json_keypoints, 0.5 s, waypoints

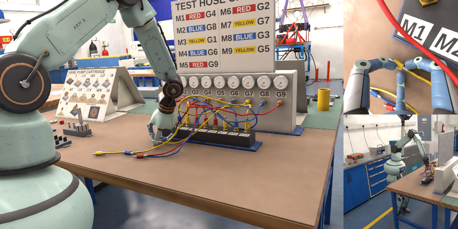R 490 42 806, 7 40 -91, -14 -90 -41, 21, tips 0 -19 130, 16 9 133, -16 9 133. Base. Camera -315 -592 1179, 80 55 -25, 55 -83 -9
{"arm": {"points": [481.6, -6.9, 915.5, 492.4, 60.2, 814.5, 486.8, 23.0, 797.6], "thumb": [0.0, -18.6, 130.2], "index": [16.2, 9.2, 132.7], "middle": [-16.2, 9.3, 132.8]}, "base": [0.0, 0.0, 0.000]}

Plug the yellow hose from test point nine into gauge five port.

{"arm": {"points": [482.0, -6.7, 910.7, 491.8, 55.8, 807.5, 487.4, 27.2, 794.6], "thumb": [0.0, -16.4, 132.4], "index": [12.2, 7.0, 132.5], "middle": [-9.7, 5.4, 132.4]}, "base": [0.0, -0.1, 0.000]}
